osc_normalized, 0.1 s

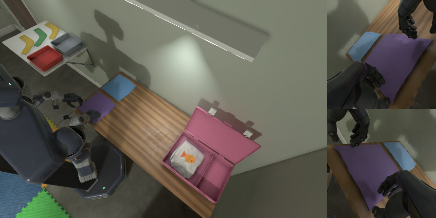R 267 82 50, 0 0 -100, 90 44 0, 30, tips 15 24 124, 21 69 125, 4 69 125, -13 70 121, -28 72 109. L 273 268 50, 0 0 -100, -90 43 0, 29, tips 15 -25 124, 21 -69 125, 4 -69 125, -13 -70 122, -27 -72 110. Base. Camera 118 -602 1161, 43 25 -87, 59 -81 6

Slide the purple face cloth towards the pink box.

[-0.005, 0.009, -0.055, 0.000, 0.000, 0.000, 0.38, 0.000, 0.000, 0.000, 0.000, 0.000, 0.000, 0.000, 0.000, 0.000, 0.000, 0.000, 0.000, 0.000, 0.000, 0.000, -0.006, 0.010, -0.055, -0.003, 0.004, 0.009, 0.38, 0.000, 0.000, 0.000, 0.000, 0.000, 0.000, 0.000, 0.000, 0.000, 0.000, 0.000, 0.000, 0.000, 0.000, 0.000, 0.000, 0.000, 0.000]
